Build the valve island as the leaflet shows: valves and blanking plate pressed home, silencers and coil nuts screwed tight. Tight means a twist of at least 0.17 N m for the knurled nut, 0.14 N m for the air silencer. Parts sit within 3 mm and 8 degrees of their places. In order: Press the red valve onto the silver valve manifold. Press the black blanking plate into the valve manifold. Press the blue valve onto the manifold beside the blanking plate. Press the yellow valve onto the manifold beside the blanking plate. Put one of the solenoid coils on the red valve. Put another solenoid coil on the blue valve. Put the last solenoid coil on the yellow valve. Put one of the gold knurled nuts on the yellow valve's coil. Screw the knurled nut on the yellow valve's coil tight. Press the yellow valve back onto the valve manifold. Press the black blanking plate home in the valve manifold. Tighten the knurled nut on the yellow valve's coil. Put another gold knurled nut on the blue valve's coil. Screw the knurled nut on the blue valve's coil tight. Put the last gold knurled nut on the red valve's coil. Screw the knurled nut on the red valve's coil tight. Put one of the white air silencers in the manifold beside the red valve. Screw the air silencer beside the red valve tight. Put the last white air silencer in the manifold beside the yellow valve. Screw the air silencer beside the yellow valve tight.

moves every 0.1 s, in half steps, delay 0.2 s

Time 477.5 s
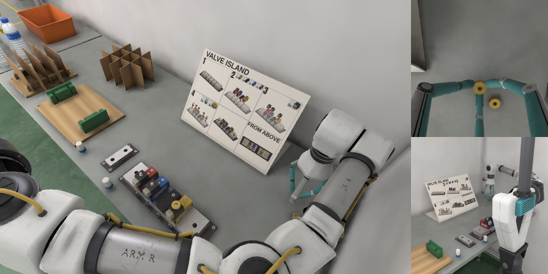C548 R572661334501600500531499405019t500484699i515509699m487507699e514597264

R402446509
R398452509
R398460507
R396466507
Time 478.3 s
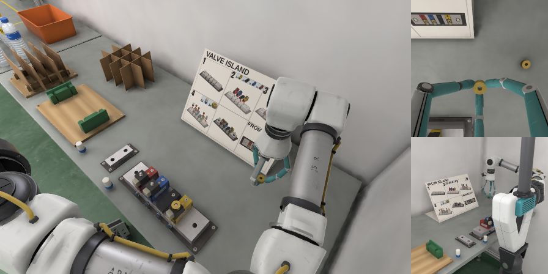C548 R538645337501600500531499405019t500484699i515509699m487507699e511594254

R388486504i487491495m513493495
R388488502
R388490500
R385490498
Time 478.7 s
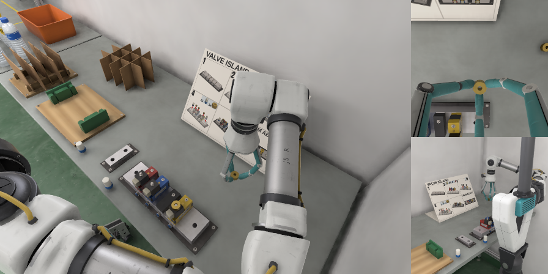C548 R518643338501600500531499405019t500484699i515509699m488507699e511594253

R385492498e502494504
R387492498
R387492498
R387492496
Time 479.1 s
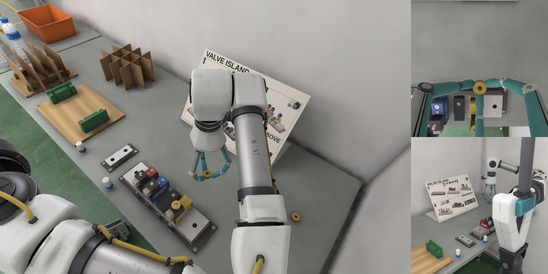C548 R499642338501600500531499405019t500484699i515509699m488507699e512593255

R387494492
R389500490
R394506487
R413514488
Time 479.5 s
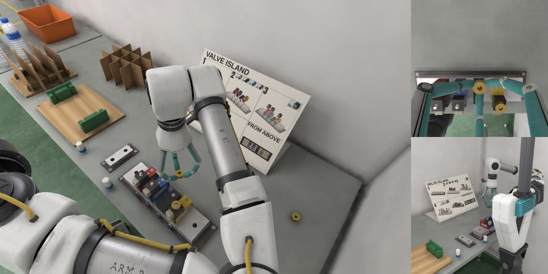C548 R479641337501600500531499405019t500484699i515509699m488507699e514594262

R437520488
R465516491
R484508495
hold
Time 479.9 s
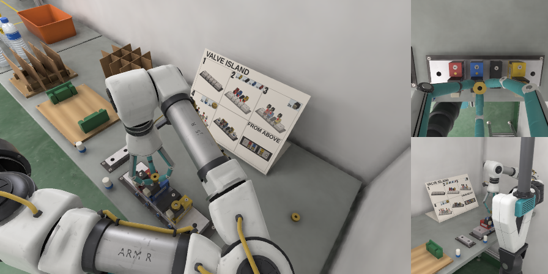C548 R465644335501600500531499405019t500484699i515509699m488507699e515595268

hold
hold
R496500500
R496504500
R496506500
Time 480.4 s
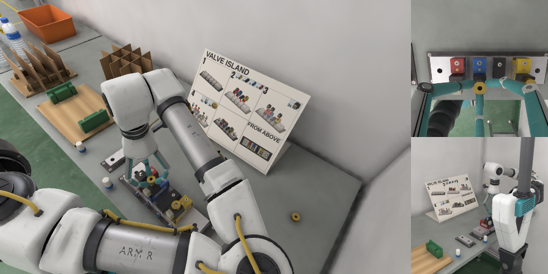C548 R464645335500600499531499405019t500484699i515509699m488507699e515595268

R496506500
R498504500
R498504500
hold
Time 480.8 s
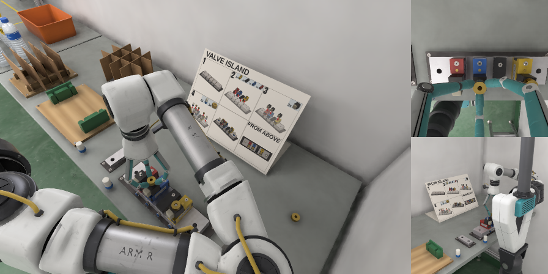C548 R464646335500600499531499405019t500484699i515509699m488507699e515596268

hold
R498500500
hold
R498502500
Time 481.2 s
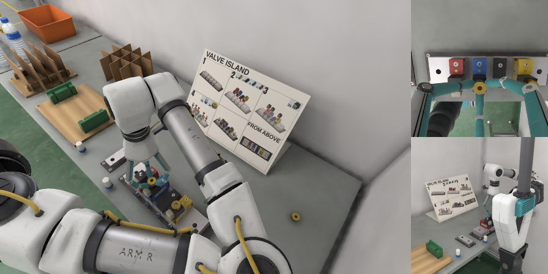C548 R464647335500600499531499405019t500484699i515509699m488507699e515596267

hold
R496498500
hold
hold
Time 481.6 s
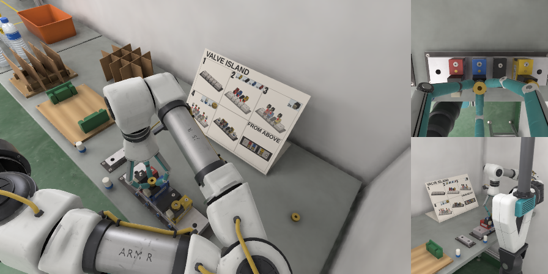C548 R464647335500600499531499405019t500484699i515509699m488507699e515596267

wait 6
R496498500
Rt500509498i486493495m512492495
hold
R496500500
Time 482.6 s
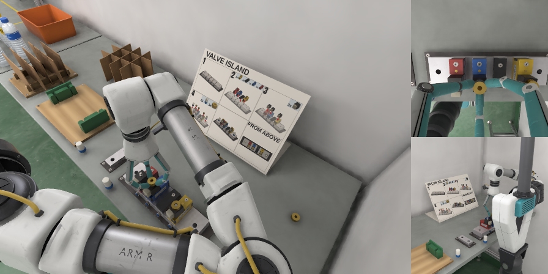C548 R464647335500600499531499405019t500484699i515509699m488507699e515596267

hold
R496502500
R496502500
R496504500
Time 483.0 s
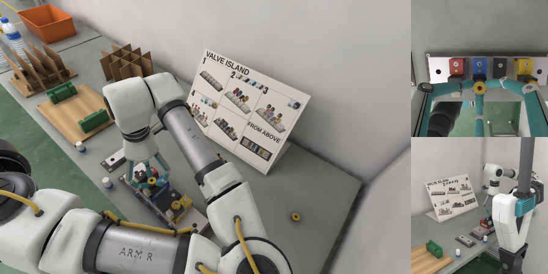C548 R464647335500600499531499405019t500483699i515509699m488507699e515596267

R496498500
hold
hold
hold
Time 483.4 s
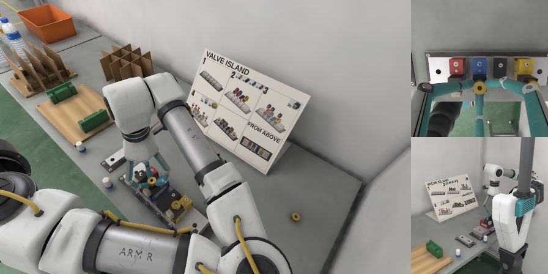C548 R464647335500600499531499405019t500483699i515509699m488507699e515596268

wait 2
R496498500
R496496500t501510497i487491495m511493496
hold
R496496498
R494496499
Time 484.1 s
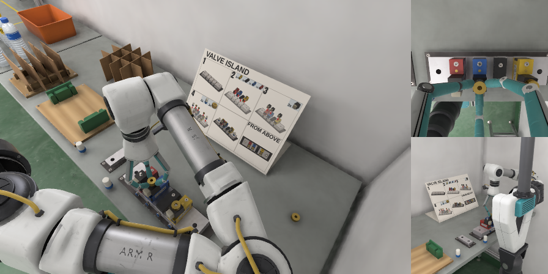C548 R464647335500600499531499405019t500483699i515509699m488507699e515596268

hold
hold
hold
R498500498
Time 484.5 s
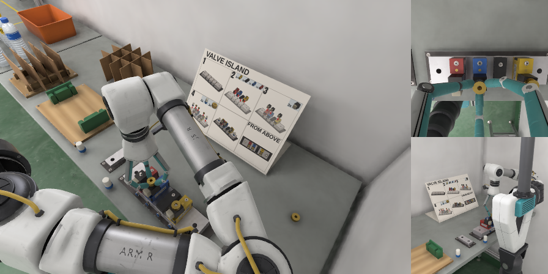C548 R464646335500600499531499405019t500483699i515508699m488507699e515596268

hold
hold
R496500500
hold
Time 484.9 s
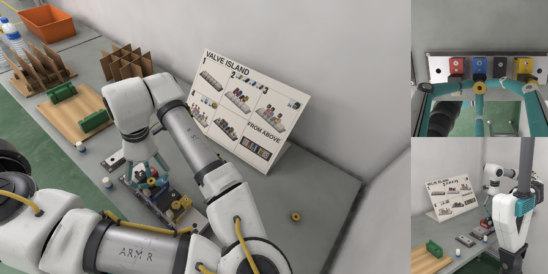C548 R464647335500600499531499405019t500483699i515508699m488507699e515596267

R496500500
R496500500
R496502500
hold
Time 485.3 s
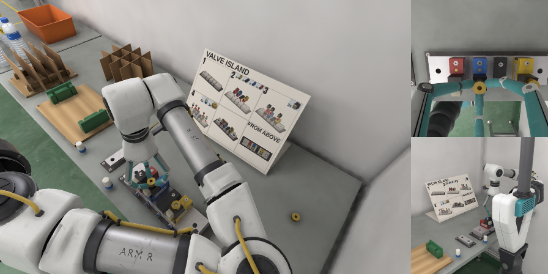C548 R464647335500600499531499405019t500483699i515508699m488507699e515597267

hold
R496500500
hold
R496502500
hold
R498502500
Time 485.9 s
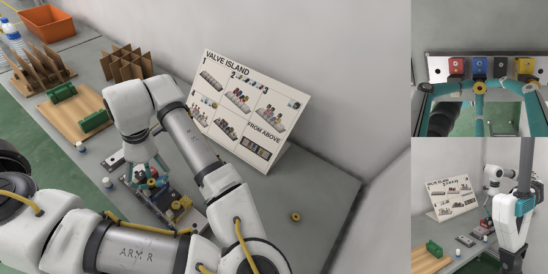C548 R464648335500600500531499405019t500483699i515508699m488507699e515597267

R496498500
hold
hold
R496498500
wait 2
R496498500500502500500t501510497i486492495
R496498500500508500500
R496498500500518500500
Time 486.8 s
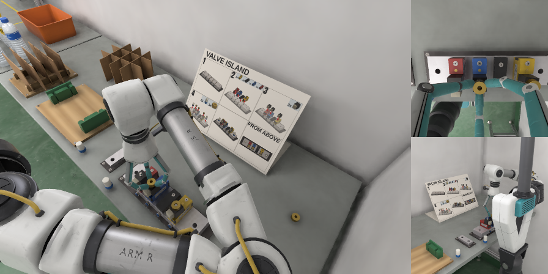C548 R464648335500600499531499405019t500483699i515508699m488507699e515597267

R496498500500530500500
R496498500500540500500
R496500500500546500500
R496500502500546500500
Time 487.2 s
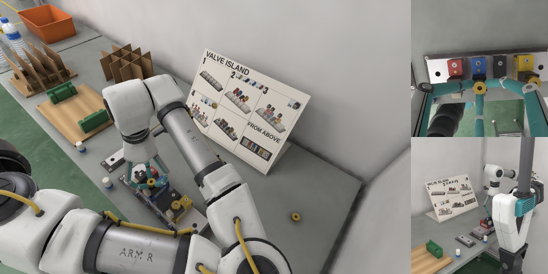C548 R464648335500600499519499402019t500483699i515508699m488507699e515597267

R496500502500546500500
R496500502500546500500
R496500502500546500500
R496498502500546500500
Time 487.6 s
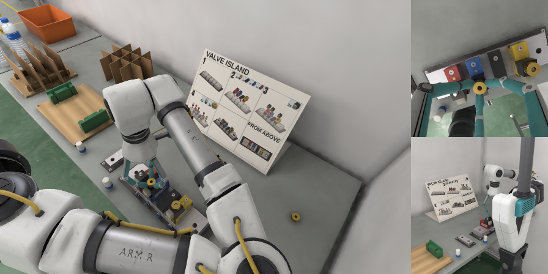C548 R464648335500600500490499400019t500484699i515508699m488507699e515597267

R496498502500546500500
R496498502500546500500
R498498502500546498500
R498498502500546498500t501510497i486493495m510492496
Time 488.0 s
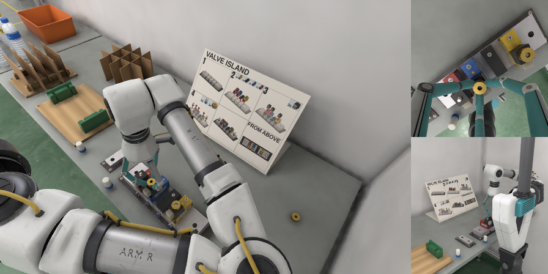C548 R464648335500600500463499407019t500484699i515508699m488507699e515597267

R498498502500546500500e497492486
R498498502500546500500
R498498502500546500500
R498498502500546500500
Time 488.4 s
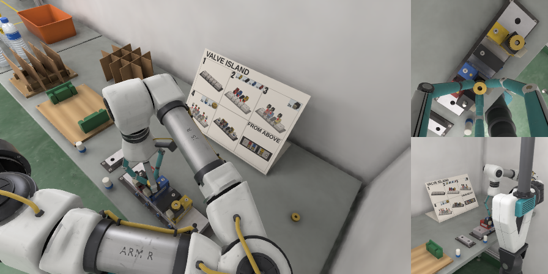C548 R464648335500600499438499422019t500484699i515509699m488507699e515596268

R498498502500546500500
R498498500500546500500
R498498500500546500500
R498498500500546500500
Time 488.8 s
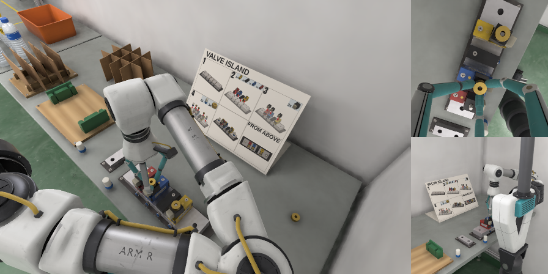C548 R464648335500600500418499442019t500484699i515509699m487507699e515596267

R498498500500546500500
R498498500500546500500
R498498500500546500500
R498498502500546500500
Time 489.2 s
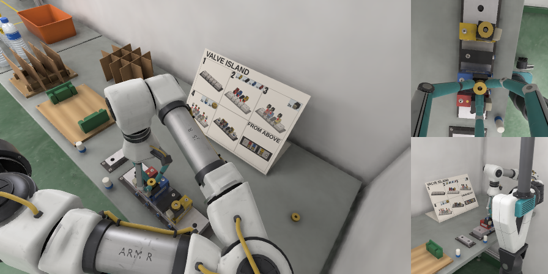C548 R464648335499600500405499468019t500484699i515509699m487507699e515595267

R498498502500546500500
R498498502500546500500
R498498502500546500500e497492486
R498498502500546500500
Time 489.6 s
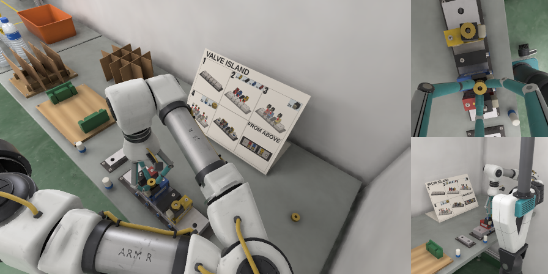C548 R464648335499600500400499496019t500484699i515509699m487507699e515595267

R500498502500546500500
R500498500500546500500
R496498500500496500500
hold
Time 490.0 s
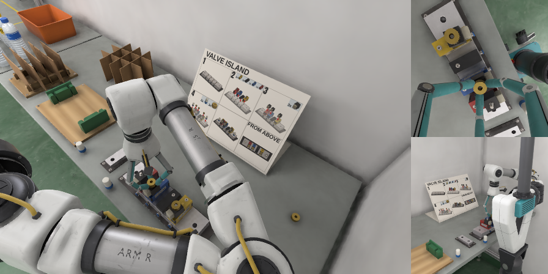C548 R464648335499600500403499524019t500484699i515509699m488507699e515594266

hold
Rt501509497i485490494m511494496
hold
hold
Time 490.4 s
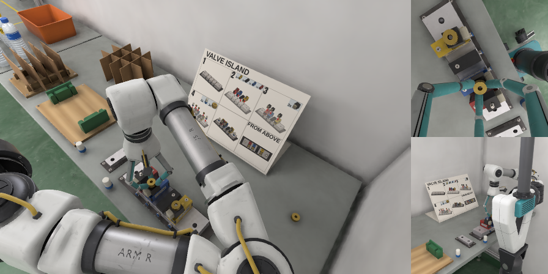C548 R464648335499600500402499519019t500484699i514510699m487506699e515595266

Rt501508498i489491496m510496497
R496498498t500503499i495496499m504498499
Rt500499500i500501500m499500500
Rt500499500i501501500m499500500
Rt500499500i502501500m499501500
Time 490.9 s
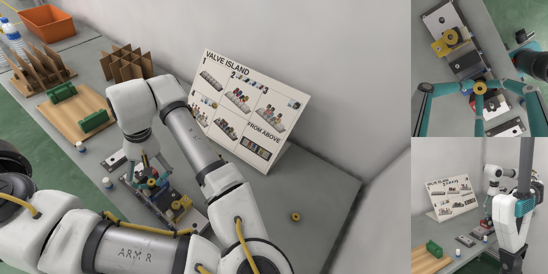C548 R464648335499600500402499519020t500483699i514510699m486507699e515595266

Rt500498500i502501500m499501500
Rt500497500i502501500m498501500
Ri501500500
Ri501500500m497502500
Rt500502500i499498500m503499500
Rt500504500i497497500m505498500
hold
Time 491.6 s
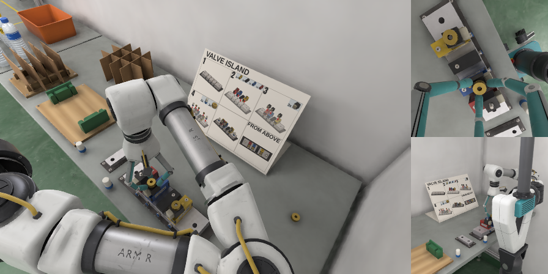C548 R464648335499600500402499519029t500479699i517512699m482509700e515595266

Rt500504501i497497501m501500500
Rt500501500i499499500m503499499
Rt500505498i494496497m508496497
Ri493496497m509495497
hold
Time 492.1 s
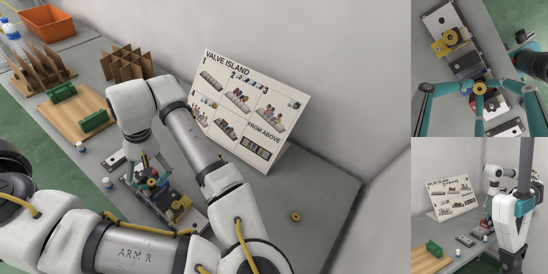C548 R464648335499600500402499519021t500483699i515509699m486508699e515595266

Ri494496498
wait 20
Rt500502499i497498499m504498499
Rt500501500i500500501m500500501
Rt500499500i501501500m499500500
Rt500498500i501501500m499501500
Rt500497500i502501499m498501499
Rt500497500i503501500
Rm496503500
hold
hold
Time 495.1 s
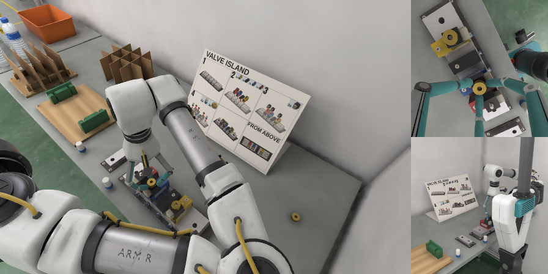C548 R464648335499600500402499519028t500478699i518511699m484509699e515595266

hold
hold
Rt500499500
hold
Ri501501500
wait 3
R496498500500486500500
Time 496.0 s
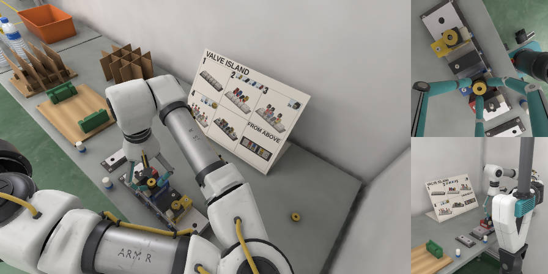C548 R464648335499600500402499519032t500477699i520512699m481511700e515595266

R496498500500462500500
R496498500500440500500
R498498500500428500500
R498498500502424500500
R498498500502424500500
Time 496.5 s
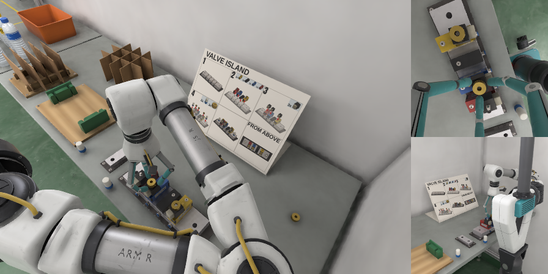C548 R464648335498600500400498494032t500477699i520512699m481511700e515595266

R496498500502426500500
R496498500500426498500
R496498500500426498500
R496498500500424500500
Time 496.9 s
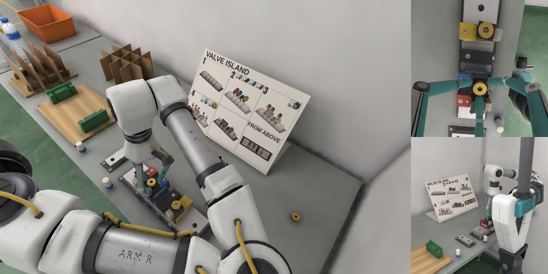C548 R464648335498600500413499450032t500477699i520512699m481511700e515596266

R496498500500424500500
R496498500500424500500
R496498502502426500500
R498496500502426500500
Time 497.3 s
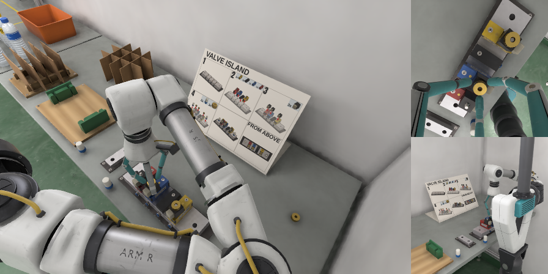C548 R464648335499600499445499416032t500477699i520512699m481511700e515598267

R498496500500426500500
R498498500500424500500
R496498500500424500500
R496498500502424500500
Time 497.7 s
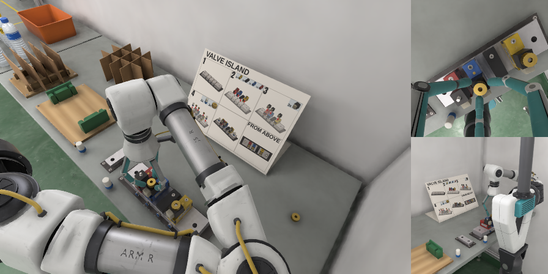C548 R464648335499600499488499401032t500477699i520512699m481511700e515599268

R496498498502426500500
R498498500500426500500
R498498500500426500500
R498498500500424500500
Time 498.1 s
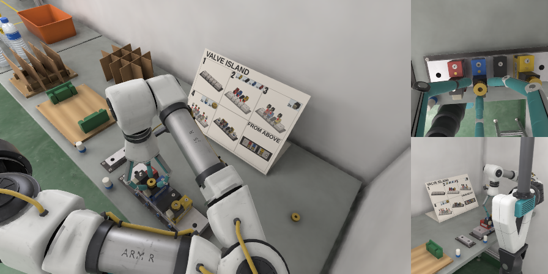C548 R464648335499600500534500406032t500477699i520512699m481511700e515600268

R496498500502424500500
R496498500502424498500
R496498500502424498500
R496498500500426500500
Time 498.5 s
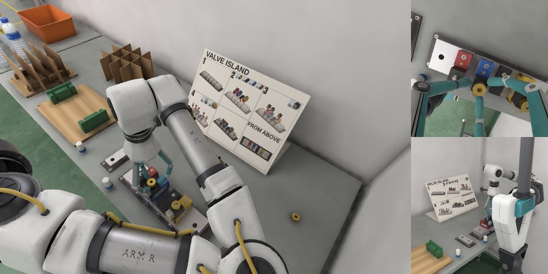C548 R464648336499600500573500431032t500477699i520512699m481511700e515601268

R496498498500426500500
R496498498500440500500
R496498500500462500500
hold
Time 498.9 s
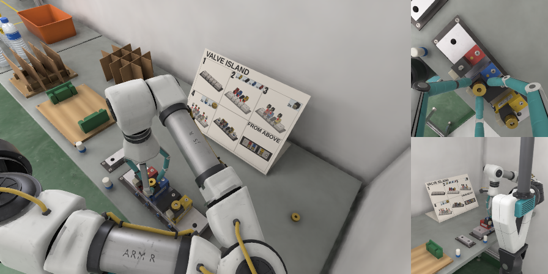C548 R464648336500600500596500471032t500477699i520512699m481511700e515602268

hold
hold
hold
hold
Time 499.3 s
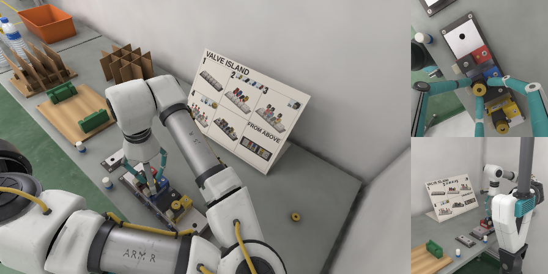C548 R464648336500600500598500482032t500477699i520512699m481511700e515602269

hold
Rt500504500i496497500m505497500
hold
Rt500504500i496497500m505497500
Rt500504500i496498500m501500499
Rt500504500i496498500m500500499
Rt500500501i499500500
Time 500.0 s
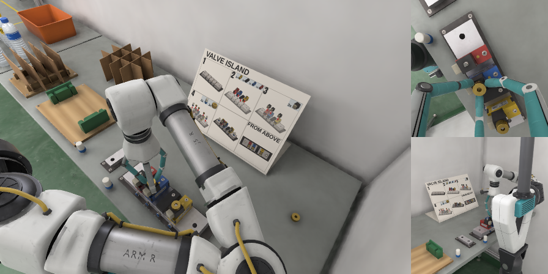C548 R464648336500600500598500482022t500483699i515509700m484509700e515602269

Rt500503499i495497498m507496498
Rt500505498i493495497m510494497
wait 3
Ri493496497
hold
Ri492496497m509495497
Rt500505498
Rm510495497
Ri492495497
R496496500
Rt500506498m510494497
Ri491495497
hold
Rm511494497
Rm511494496
hold
Rt500507498i490494497
hold
hold
R496496500500508500500
R496496500500520500500
R496496500500530500500
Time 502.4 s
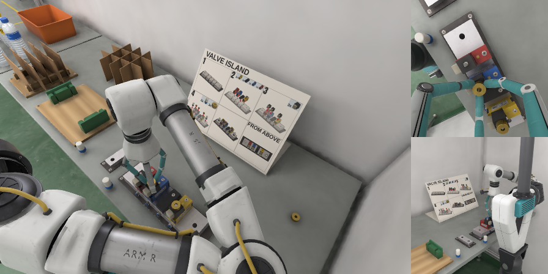C548 R464648336500600500598500480020t500484699i514508699m485508699e515602269

R496496500500536500500
R496496500500538500500
R496498500500538500500
R496498500500538500500i489496496m510492496
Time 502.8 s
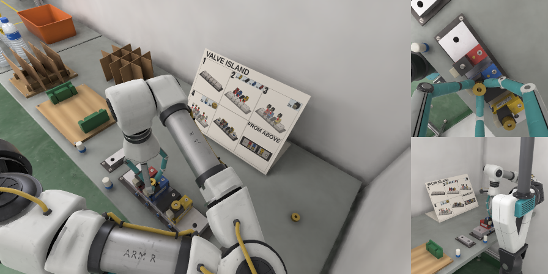C548 R464648335500600500592500461020t500484699i514507699m486509699e515602269

R494496501500538500500
R496496500500538500500
R496496500500536498500
R496496500500536498500t500506498i488496496m509491496
